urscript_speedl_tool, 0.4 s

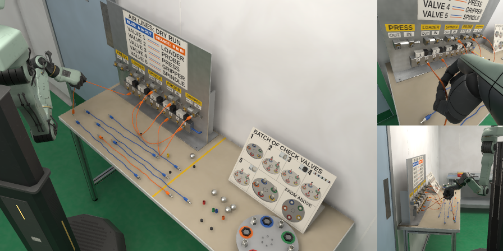R -595 1241 1587, 3 92 40, 100 0 -7, 0, tips 22 49 129, 26 62 131, 8 54 75, -14 52 67. Base. Camera 1464, 0 70 71, 100 0 0

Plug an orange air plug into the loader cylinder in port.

speedl(in_tool([-0.146, 0.110, -0.099, 0.07, -0.09, -0.17]), a=5)
rq_move(255)
set_thumb([0.000, 0.000, 0.000])
set_index([0.000, 0.000, 0.000])
set_middle([0.000, 0.000, 0.000])
set_ring([0.000, 0.000, 0.000])
set_base([0.000, 0.000, 0.000])
